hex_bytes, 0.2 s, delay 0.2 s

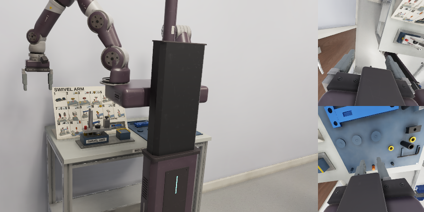R 54 435 1645, -1 100 0, 86 1 51, 34. L -533 239 1229, 0 100 0, 86 0 51, 94. Base. Camera 551, 2 23 97, 100 -7 0

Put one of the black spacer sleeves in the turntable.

823A6886C800800800A2A800800800800800800000800800800
